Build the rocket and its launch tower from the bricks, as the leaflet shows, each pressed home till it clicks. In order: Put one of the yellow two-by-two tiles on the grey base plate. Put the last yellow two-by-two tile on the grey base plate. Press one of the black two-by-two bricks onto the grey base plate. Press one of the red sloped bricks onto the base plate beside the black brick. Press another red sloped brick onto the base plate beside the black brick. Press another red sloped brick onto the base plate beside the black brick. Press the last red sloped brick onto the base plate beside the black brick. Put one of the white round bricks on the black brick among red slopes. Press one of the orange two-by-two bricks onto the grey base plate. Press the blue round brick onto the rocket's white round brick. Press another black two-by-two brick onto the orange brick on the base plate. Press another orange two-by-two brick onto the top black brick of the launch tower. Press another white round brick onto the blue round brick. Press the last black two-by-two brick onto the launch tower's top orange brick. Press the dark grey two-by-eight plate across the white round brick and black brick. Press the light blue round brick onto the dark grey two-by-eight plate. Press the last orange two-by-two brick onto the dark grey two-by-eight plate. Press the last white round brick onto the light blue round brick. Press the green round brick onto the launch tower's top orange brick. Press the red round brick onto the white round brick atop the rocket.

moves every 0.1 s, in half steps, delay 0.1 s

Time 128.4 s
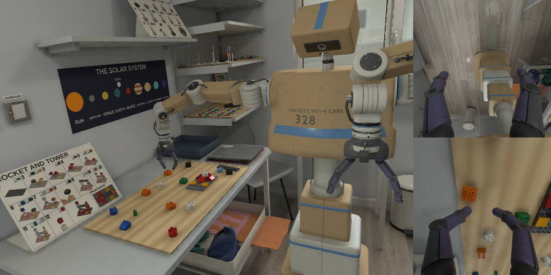C515 R440629593502600498587497452039t500472646i500527646e488534582 L590585408495600501413496549126t500575646i500426647e640502408

B504500500
B512500500
B521501500
B530501500
B537501500
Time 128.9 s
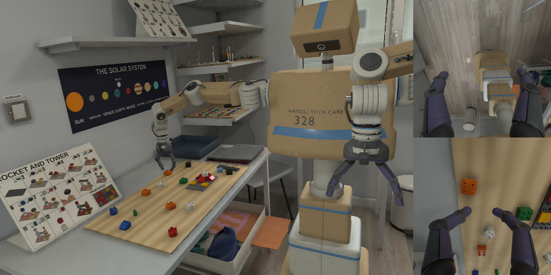C515 R437629588502600498587497452039t500472646i500527646e486534578 L588585403495600501413496549126t500575646i500426647e638503404

B542501500
B546501500
B548501500
B548501500
B547502500
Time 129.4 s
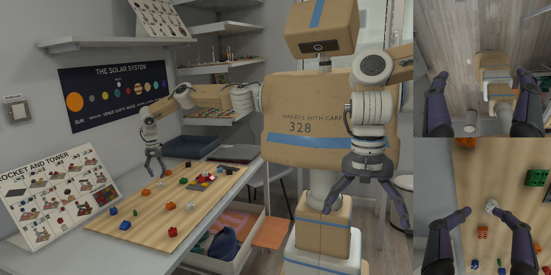C515 R427629567502600498587497452039t500472646i500527646e476534559 L577585383496600501413496549126t500575646i500426647e628503385

B542502500
B538501500
B532500500
B524500500
B515501500
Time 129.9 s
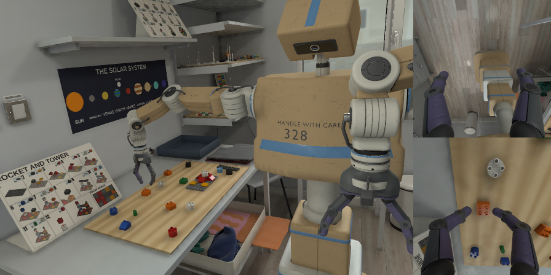C515 R418629550502600498587497452039t500472646i500527646e466534541 L568585365496600501413496549126t500575646i500426647e618502367

hold
hold
hold
hold
hold
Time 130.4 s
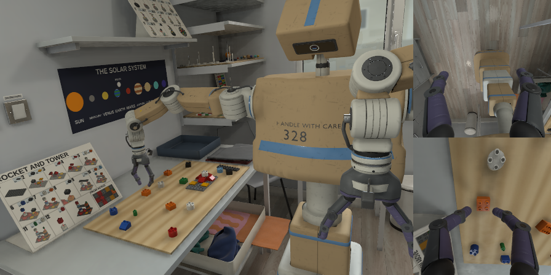C515 R417629548502600498587497452039t500472646i500527646e465534537 L567585364495600501413496549126t500575646i500426647e617502363

hold
hold
R507514499500498500500
R509532498
R505534496
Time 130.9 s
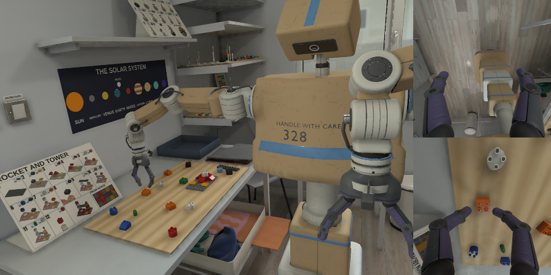C515 R417632548503600498588497452039t500472646i500527646e464535537 L567585363495600501413496549126t500575646i500426647e617503363

R503526498
R504516499
R504508502
R503502500
hold
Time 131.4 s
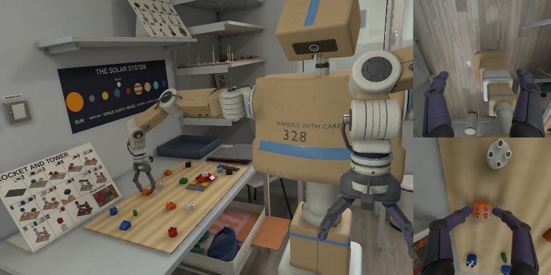C515 R418637547503600498588497452039t500472646i500527646e463537536 L567585363495600501413496549126t500575646i500426647e617503363

hold
Rt500505500i500494500
Rt500511500i500488500
Rt500511500i500488500
Rt500505500i500496500
Rt500503498i500494497
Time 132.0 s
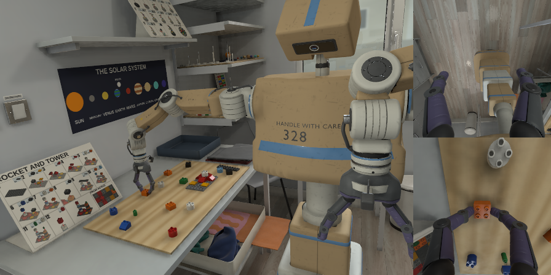C515 R417637547502600498588497452028t500478646i500522648e463537536 L567585363496600501413496549126t500575646i500426647e617503363

Rt500507497i500487495
Rt500510496i500483493
hold
Rt500511496i500483494
hold
hold
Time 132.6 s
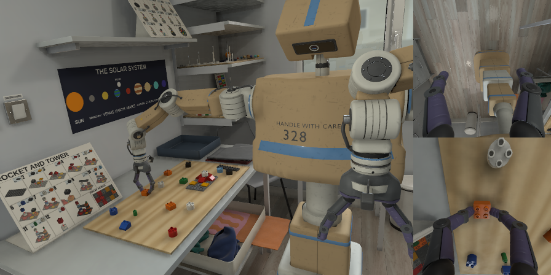C515 R417637547502600498588497452026t500478646i500521646e463537536 L567585363496600501413496549126t500575646i500426647e617503363

R511480501
R524466502
R558464503
R588472503
R609480504
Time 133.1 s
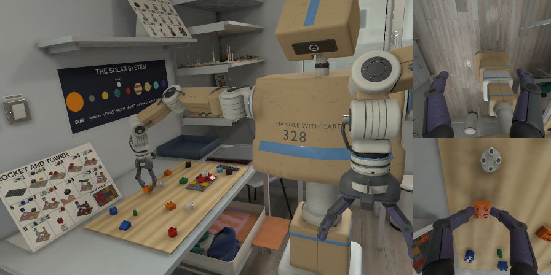C515 R425632548502600499588498452026t500478646i500521646e473531546 L567585363496600501413496549126t500575646i500426647e617502363

R616490503e589480563
R618496505e590490554
R615498505
R618496505
R615496505499502498500e578466523
